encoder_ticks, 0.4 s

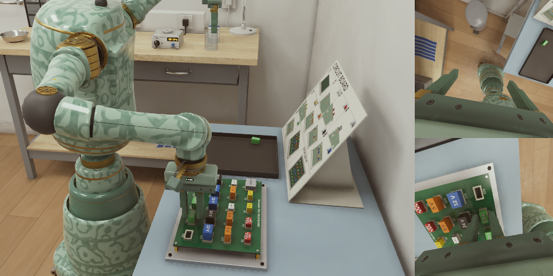R joints 101 89 -102 98 -121 95 77, 397 -534 60, 0 -1 -100, -100 9 0, 23. L joints 135 46 -98 107 163 -124 105, 428 210 317, 0 0 -100, 0 -100 0, 110. Torso joints 297. Base. Camera 461 -1265 654, -3 88 -48, 100 4 0
3192,3056,886,3168,676,3130,2919,23,3582,2570,931,3261,3897,633,3243,110,297,0,0,2048

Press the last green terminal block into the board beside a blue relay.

3219,3021,930,3212,647,3229,2847,27,3581,2570,931,3261,3897,633,3242,110,297,0,0,2048
